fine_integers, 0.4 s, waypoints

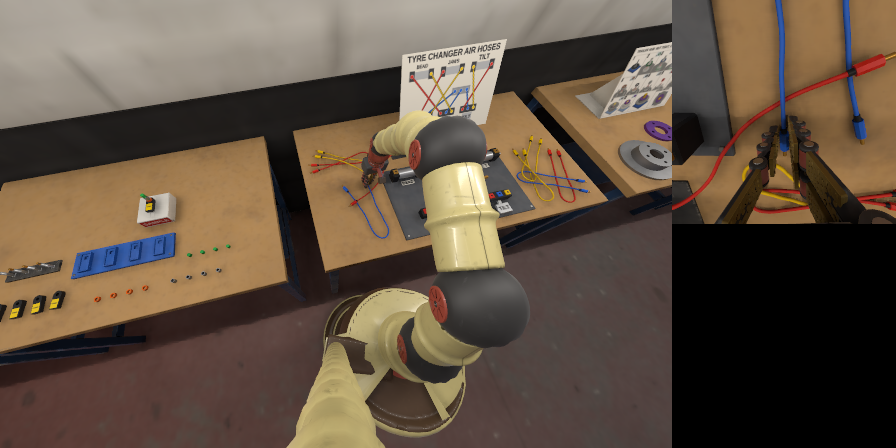R 650 170 22, 14 7 -99, -47 88 0, 12. Base. Camera 38 205 864, 41 7 -91, 18 -98 0
64964,17023,2240,-7259,28985,530,1179,0,0,0

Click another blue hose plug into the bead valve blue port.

64964,17023,4240,-7235,28945,633,4,-17,19,1
